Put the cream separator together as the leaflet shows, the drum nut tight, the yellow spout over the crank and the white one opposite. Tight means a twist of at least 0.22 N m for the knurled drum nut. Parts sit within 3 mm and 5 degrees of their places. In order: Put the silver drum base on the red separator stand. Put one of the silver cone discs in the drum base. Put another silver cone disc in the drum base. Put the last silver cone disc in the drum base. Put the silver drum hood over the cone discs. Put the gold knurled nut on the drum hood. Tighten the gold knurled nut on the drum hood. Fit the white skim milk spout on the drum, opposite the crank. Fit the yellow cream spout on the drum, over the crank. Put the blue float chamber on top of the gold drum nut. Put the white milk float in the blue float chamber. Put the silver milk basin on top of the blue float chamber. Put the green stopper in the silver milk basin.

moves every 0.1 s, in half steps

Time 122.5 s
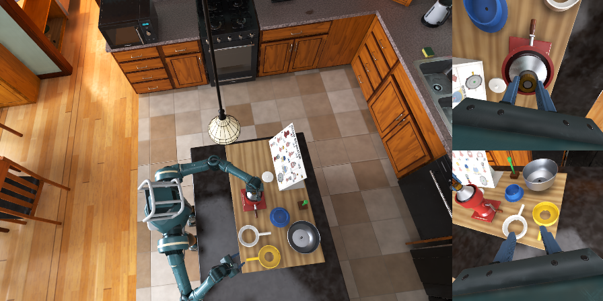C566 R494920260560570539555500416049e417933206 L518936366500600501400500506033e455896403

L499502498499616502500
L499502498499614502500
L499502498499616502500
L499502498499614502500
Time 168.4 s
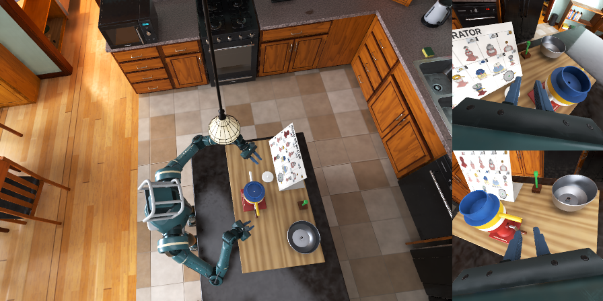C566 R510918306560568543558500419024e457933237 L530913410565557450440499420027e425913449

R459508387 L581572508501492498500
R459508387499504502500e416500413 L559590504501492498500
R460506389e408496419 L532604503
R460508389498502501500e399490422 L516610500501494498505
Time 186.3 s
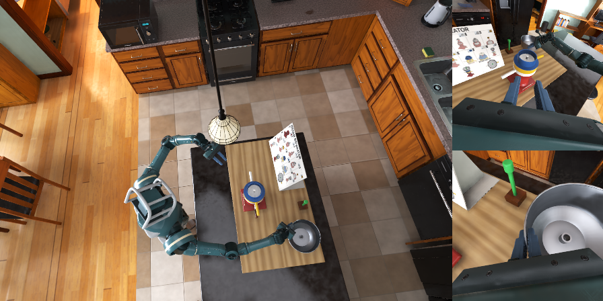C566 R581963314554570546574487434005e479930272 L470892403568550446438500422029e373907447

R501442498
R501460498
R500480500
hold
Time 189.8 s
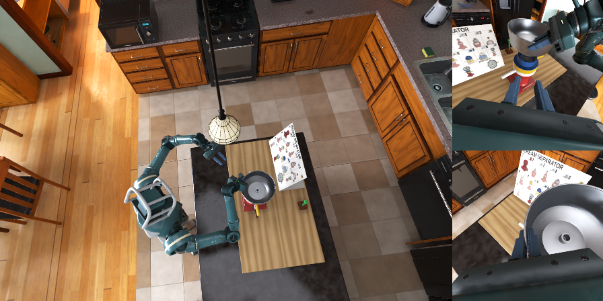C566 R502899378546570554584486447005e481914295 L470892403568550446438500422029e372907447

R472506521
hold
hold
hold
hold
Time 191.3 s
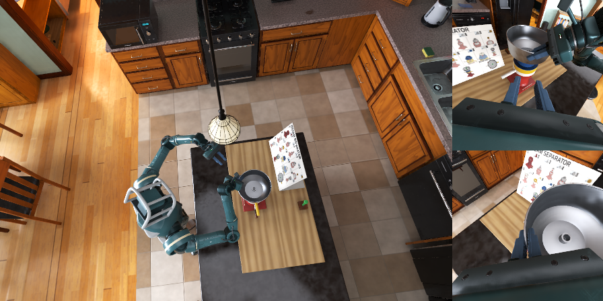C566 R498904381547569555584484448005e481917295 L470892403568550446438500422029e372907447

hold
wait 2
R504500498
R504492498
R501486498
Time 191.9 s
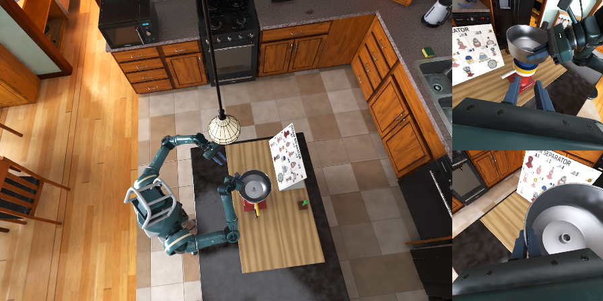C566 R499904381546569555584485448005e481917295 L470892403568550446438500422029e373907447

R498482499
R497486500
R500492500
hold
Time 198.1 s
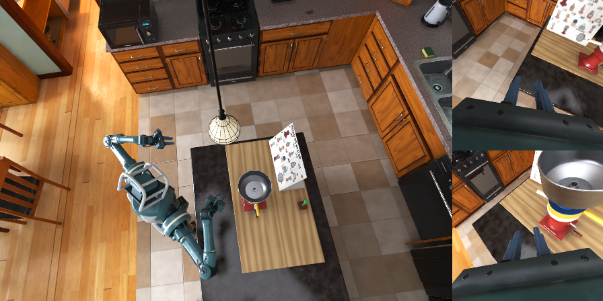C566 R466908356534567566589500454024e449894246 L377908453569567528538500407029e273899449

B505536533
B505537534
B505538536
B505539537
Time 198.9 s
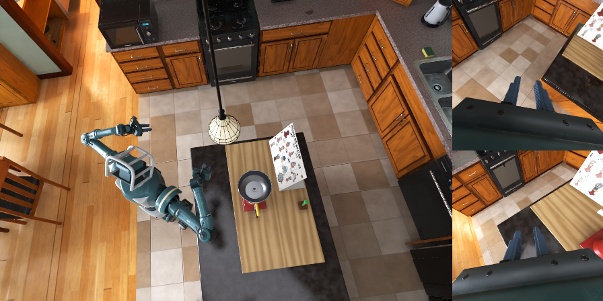C566 R441908402520567571596500473024e446894293 L335908480562567541556500417029e232899456

B506542539
B505542539
B505542538
B505540538
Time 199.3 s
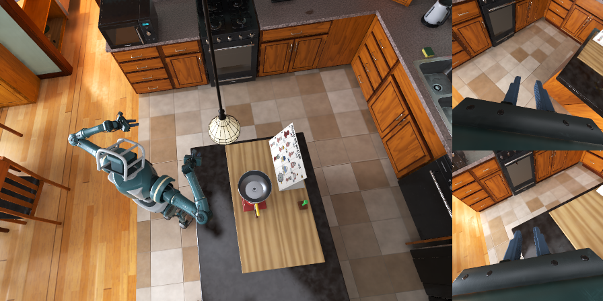C566 R421908429511567573599500485024e441894318 L306908492556567549566500425029e209899455

B505540538
B505539537
B505539536
B505536534
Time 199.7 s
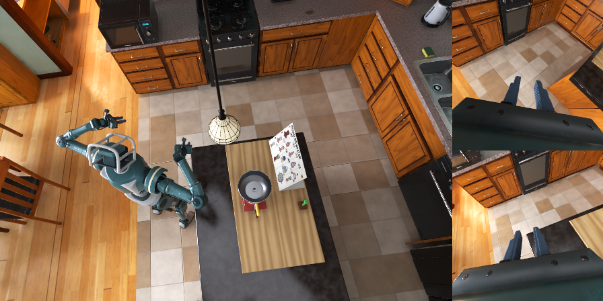C566 R402908449503567574600500496024e433894341 L281908500550567554573500432029e188899453

B505535534
B504534532
B504532530
B504530528
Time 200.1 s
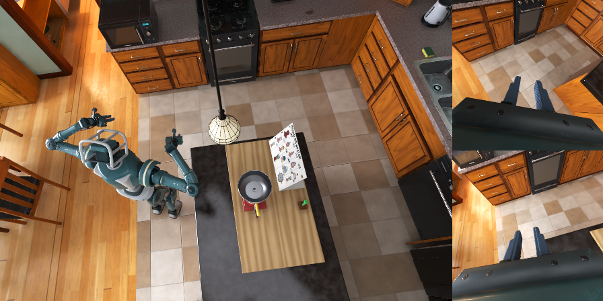C566 R384908464497567574600500505024e425894360 L258908504545567559579500439029e170899448

B504528526
B504525524
B503523521
B503520519
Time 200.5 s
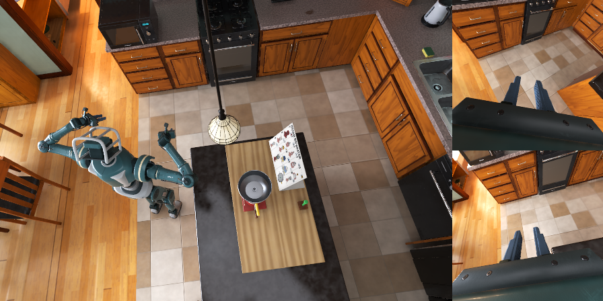C566 R371908473492567574599500511024e417894374 L244908506542567561583500444029e157899444

B503518517
B502515515
B502512512
B501509508
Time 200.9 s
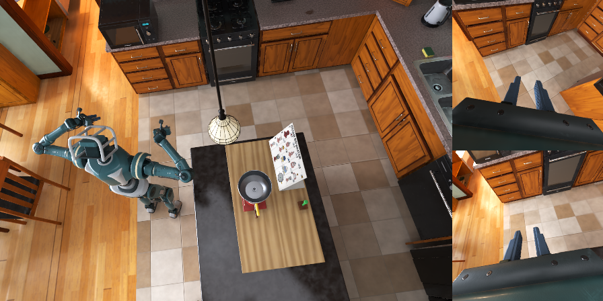C566 R361908480489567573599500515024e412894383 L232908506539567563585500448029e149899441

B501506506
B501504503
hold
B504501496
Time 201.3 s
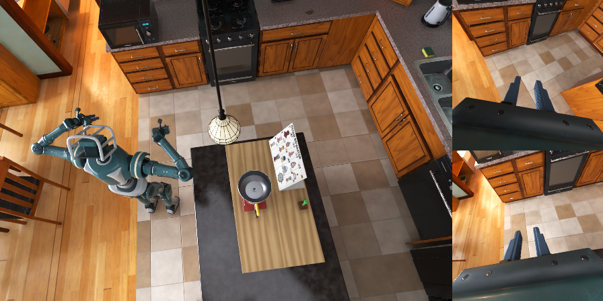C566 R359908481488567573599500516024e410894385 L230908506538567564586500448029e147899440

B509503492
B516505488
B521506484
B526507480
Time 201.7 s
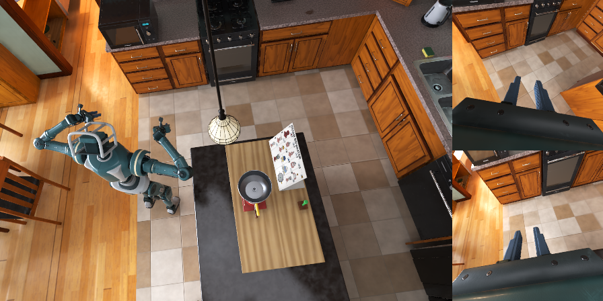C566 R361908485491567574599500512024e409894386 L233908515541567562584500445029e148899450

B530509476
B534510472
B539511468
B544512465
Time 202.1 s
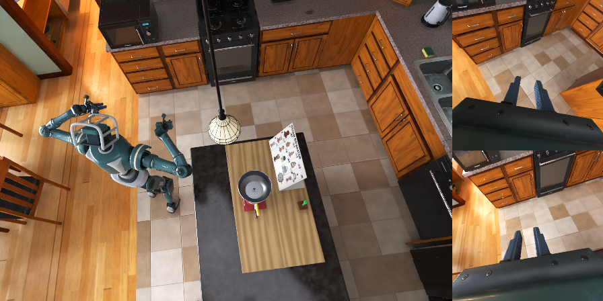C566 R367908493497567574600500504024e406894390 L242908534546567559579500438029e151899475

B549513461
B552513458
R500500502 L500500502 B555514455
B559515453
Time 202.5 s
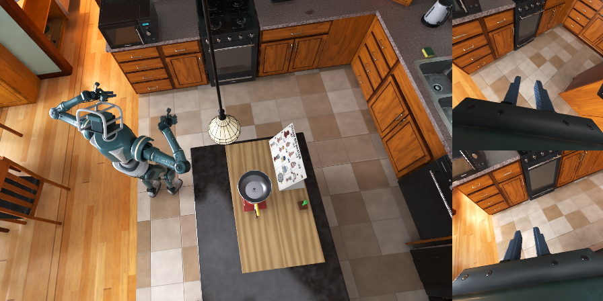C566 R377907504506567574600500492024e403894397 L258908560553567552570500429029e159899511

B563517449
B565517448
B569517445
B571517444
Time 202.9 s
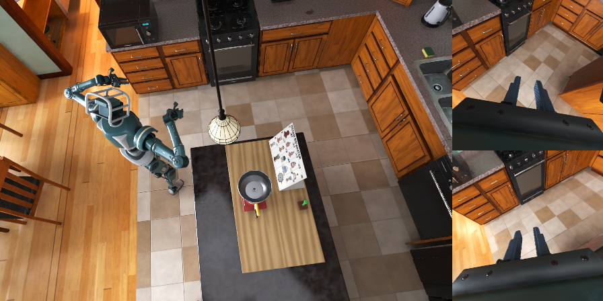C566 R390907516518567572597500476024e400894406 L281908590560567544559500419029e176899556

B572518442
B573519441
B574519441
B575518441
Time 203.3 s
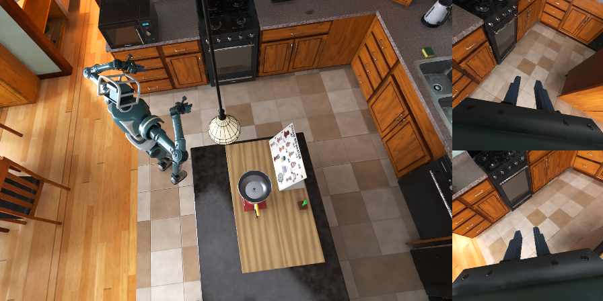C566 R405907526528567569593500462024e398894417 L308908615566567534546500411029e203899602

B576518439
B576519438
B575519440
B575519441
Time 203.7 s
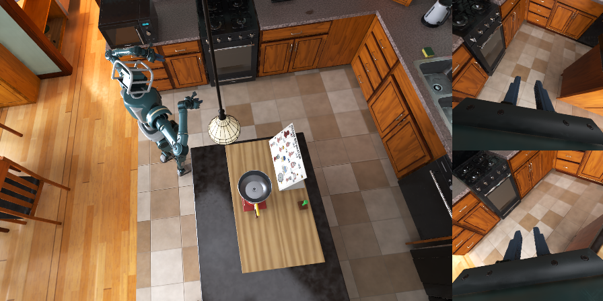C566 R426907535541567562583500445024e398894428 L349908641571567520527500404029e239899645

B573518442
B572518442
B570517444
B569517445
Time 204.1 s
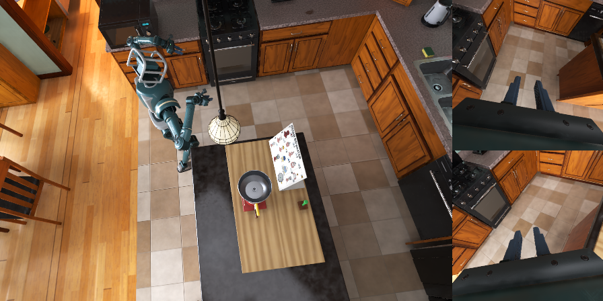C566 R443908538550567555574500433024e400894438 L382908655573567510513500401029e279899679

B566517447
B562516450
B560515452
B557515454
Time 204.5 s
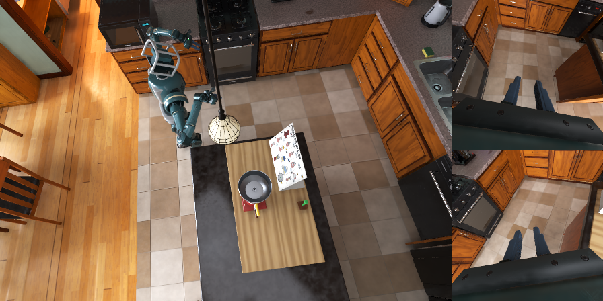C566 R463908539558567546562500422024e403894447 L422908664574567498497500400029e319899702

B553514457
B549513460
B544512465
B540511468
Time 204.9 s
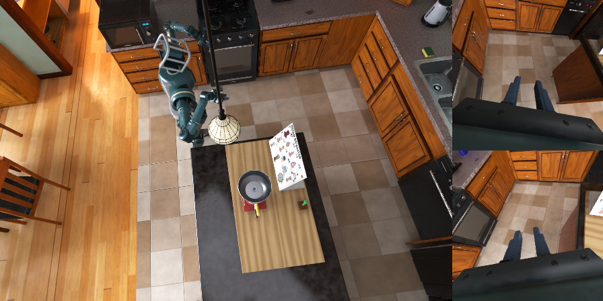C566 R476908538563567539553500415024e406894453 L449908667573567489486500401029e353899717

B535510472
B530509475
B525508479
B521506483
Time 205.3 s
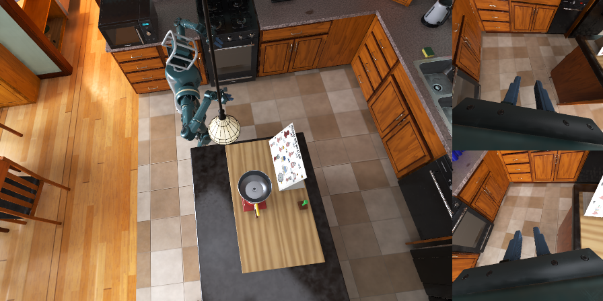C566 R484908537565567535547500412024e409894457 L466908667572567484479500402029e375899724

B516504488
B510503492
B505502496
B503501499
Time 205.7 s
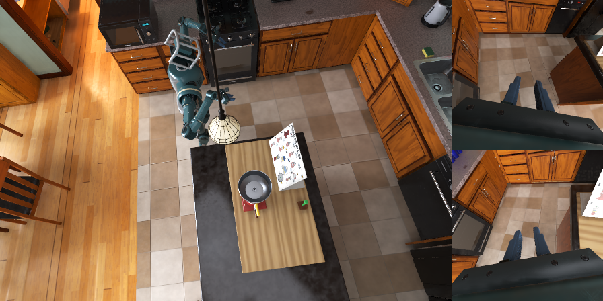C566 R486908537566567534545500411024e410894459 L471908667572567483477500403029e383899727

B506500500
B512500500
B518500500
B524500500
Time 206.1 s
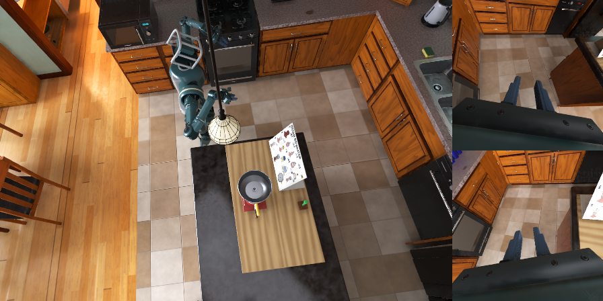C566 R491908537566567534545500411024e414894459 L476908668572567483477500403029e387899727

B530500500
B535500500
B540500500
B544500500
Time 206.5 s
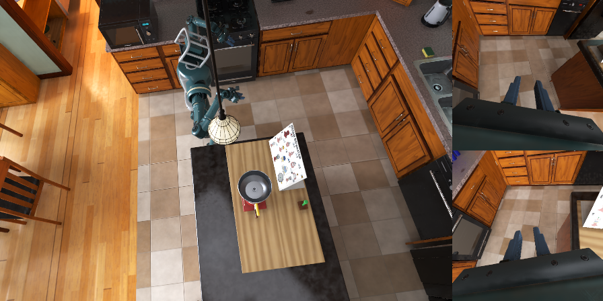C566 R504908539566567534545500411024e428894461 L489908669572567483477500403029e401899729

B550500500
B553500501
B558500501
B561500500
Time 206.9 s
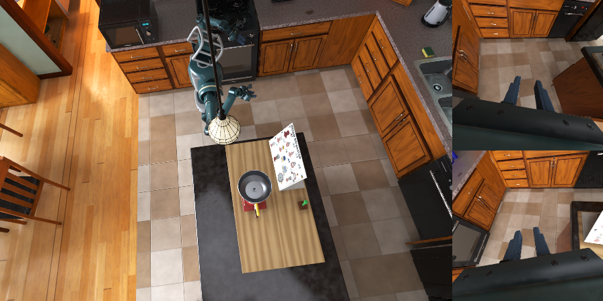C566 R529907542566567534546500411024e450894463 L513908672572567483477500403029e422899731

B565500500
B568500500
B570500500
B573500500
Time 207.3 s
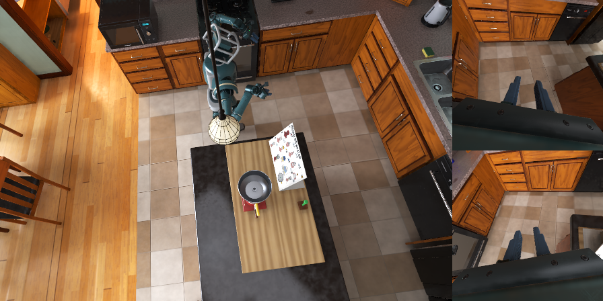C566 R554907545566567534546500411024e478894467 L538908675572567483477500403029e450899734

B574500501
B577500501
B578500500
B577500500
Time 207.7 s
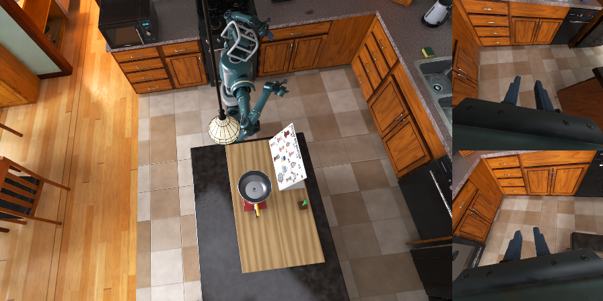C566 R585908548566567534546500411024e509894470 L570908679572567483477500403029e482899738

B577500500
B576500501
B576500501
B576500500
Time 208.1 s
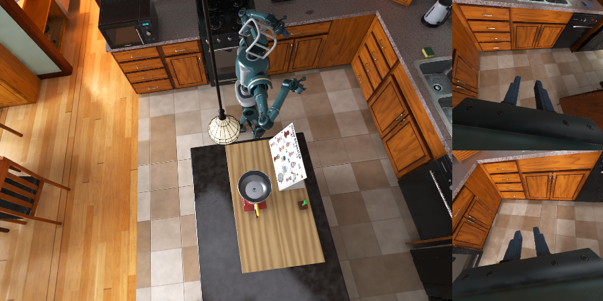C566 R621908553566567534546500411024e542894474 L605908683572567483477500403029e513899742

B573500500
B572500500
B569500501
B567500500
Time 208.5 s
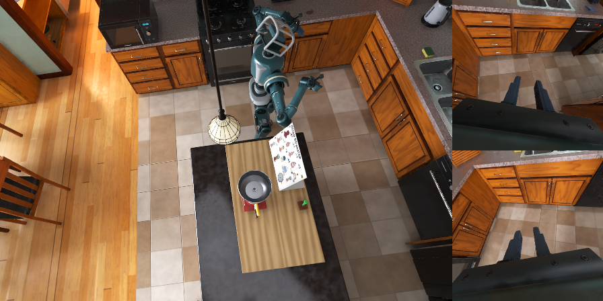C566 R651908557566567534546500411024e571894478 L635908687572567483477500403029e543899746

B562500500
B559500500
B556500501
B551500501
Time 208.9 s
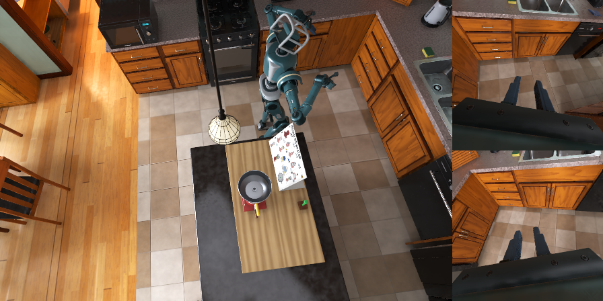C566 R675908560566567534546500411024e596894481 L659908690572567483477500403029e568899749

B547500500
B542500500
B537500500
B530500500
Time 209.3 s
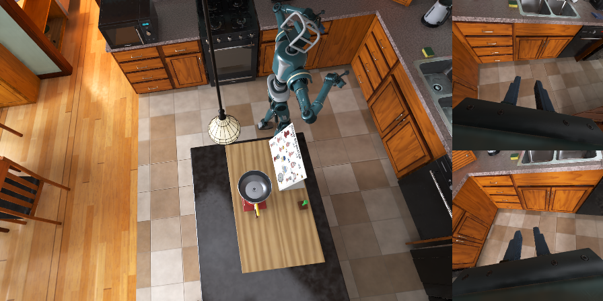C566 R690908561566567534546500411024e614894483 L674908692572567483477500403029e585899751

B525500500
B520500500
B515500500
B509500500
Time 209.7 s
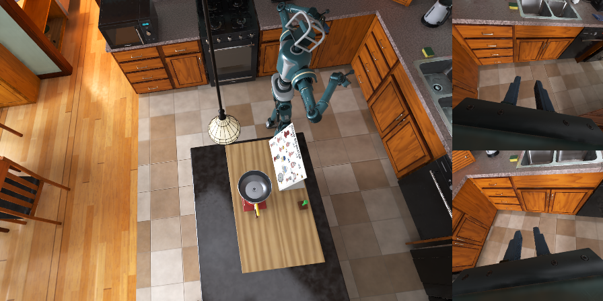C566 R699908563566567534546500411024e623894484 L683908693572567483477500403029e594899752

hold
B504500496
B509500490
B516500482
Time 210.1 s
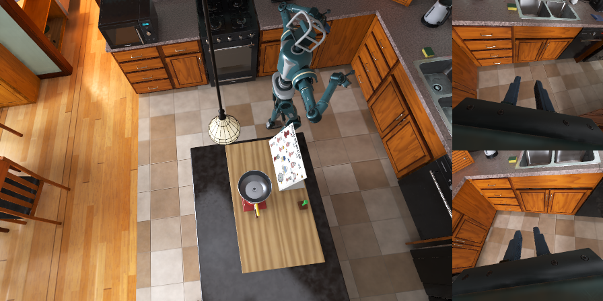C566 R700907561567567533544500410024e624894484 L686907692572567482476500403029e598899752

B522500476
B528499469
B534499463
B539498457
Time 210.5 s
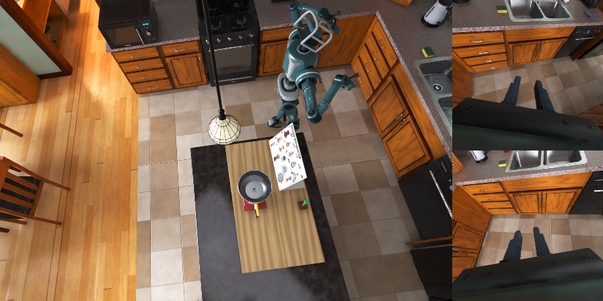C566 R707907553569567526536500407024e623894484 L706908684570567475467500406029e620899753

B544498451
B549498445
B553498440
B558497435
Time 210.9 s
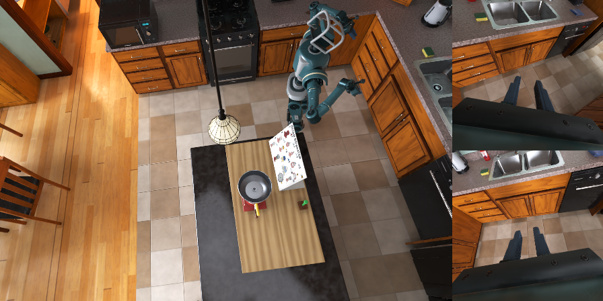C566 R716907537573567515520500402024e622894483 L736908667565567464452500412029e662899749

B561496432
B566496427
B568495424
B571495421
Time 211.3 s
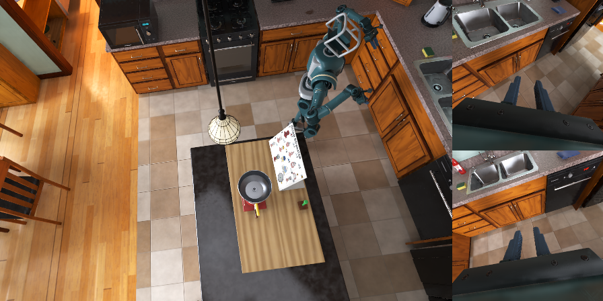C566 R723907518574567501502500400024e621894481 L767908642557567453436500423029e714899734

B573494418
B574495417
B575494416
B577494414
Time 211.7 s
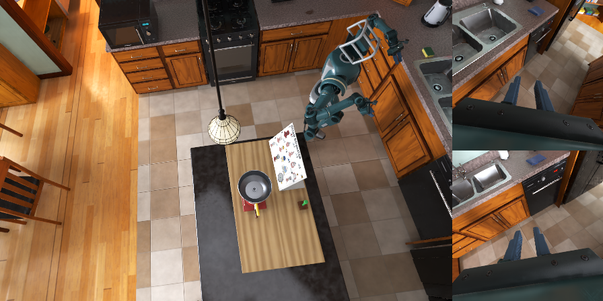C566 R727907491572567483478500403024e619894480 L799908601544567441420500440029e770899703

B578494413
B576495415
B575495416
B575494416
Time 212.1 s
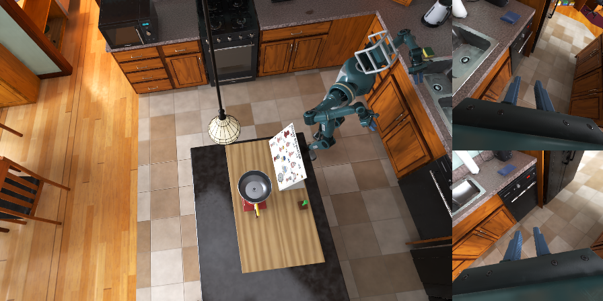C566 R723907460565567464452500413024e616894480 L823908546526567431406500465029e818899658

B573494418
B572495419
B568496424
B565496427
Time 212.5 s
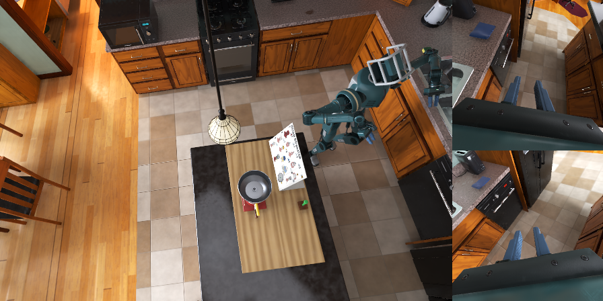C566 R714908436555567450433500426024e614894480 L831908497510567427401500487029e852899606

B561496432
B558497435
B554497440
B549498445
